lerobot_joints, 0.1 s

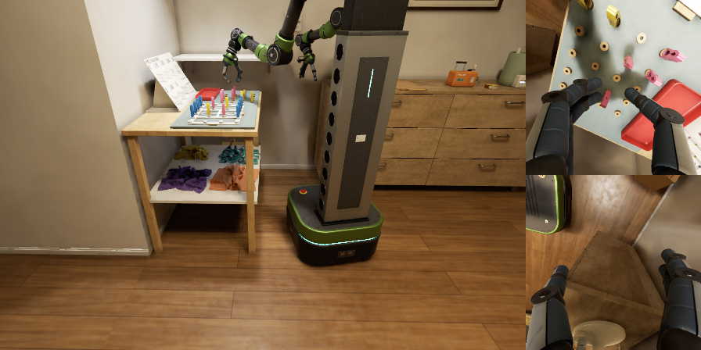R joints -23 55 21 -1 -116 4, 618 0 867, 2 -6 -100, 94 35 0, 126, tips 0 -75 146, 12 74 147, -12 74 147. L joints 31 17 91 -32 -95 -115, 483 514 886, 1 -11 -99, -22 97 -11, 31, tips 0 25 145, 12 -24 146, -12 -23 147. Torso joints 657. Base. Camera -1268 636 1188, 87 -15 -48, -17 -99 0
{"right_j1.pos": -23.4, "right_j2.pos": 54.7, "right_j3.pos": 21.0, "right_j4.pos": -1.1, "right_j5.pos": -115.7, "right_j6.pos": 4.3, "right_grip.pos": 100, "right_thumb_x.pos": 0.0, "right_thumb_y.pos": -74.9, "right_thumb_z.pos": 145.6, "right_index_x.pos": 11.5, "right_index_y.pos": 73.6, "right_index_z.pos": 146.7, "right_middle_x.pos": -11.5, "right_middle_y.pos": 73.6, "right_middle_z.pos": 146.7, "left_j1.pos": 31.0, "left_j2.pos": 16.7, "left_j3.pos": 90.9, "left_j4.pos": -32.1, "left_j5.pos": -95.4, "left_j6.pos": -115.2, "left_grip.pos": 25, "left_thumb_x.pos": 0.0, "left_thumb_y.pos": 24.7, "left_thumb_z.pos": 145.1, "left_index_x.pos": 11.5, "left_index_y.pos": -24.0, "left_index_z.pos": 146.4, "left_middle_x.pos": -11.5, "left_middle_y.pos": -23.4, "left_middle_z.pos": 146.6, "t1.pos": 656.8, "forward.pos": 0.0, "left.pos": 0.0, "turn_left.pos": 0.0}

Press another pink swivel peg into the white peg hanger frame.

{"right_j1.pos": -23.4, "right_j2.pos": 54.6, "right_j3.pos": 21.3, "right_j4.pos": -1.0, "right_j5.pos": -115.9, "right_j6.pos": 4.3, "right_grip.pos": 100, "right_thumb_x.pos": 0.0, "right_thumb_y.pos": -74.8, "right_thumb_z.pos": 145.6, "right_index_x.pos": 11.5, "right_index_y.pos": 73.6, "right_index_z.pos": 146.8, "right_middle_x.pos": -11.5, "right_middle_y.pos": 73.6, "right_middle_z.pos": 146.8, "left_j1.pos": 27.6, "left_j2.pos": 23.5, "left_j3.pos": 78.6, "left_j4.pos": -32.3, "left_j5.pos": -92.0, "left_j6.pos": -109.3, "left_grip.pos": 25, "left_thumb_x.pos": 0.0, "left_thumb_y.pos": 23.9, "left_thumb_z.pos": 145.1, "left_index_x.pos": 11.5, "left_index_y.pos": -24.4, "left_index_z.pos": 146.6, "left_middle_x.pos": -11.5, "left_middle_y.pos": -23.1, "left_middle_z.pos": 146.0, "t1.pos": 656.8, "forward.pos": -0.1, "left.pos": 0.0, "turn_left.pos": 0.0}
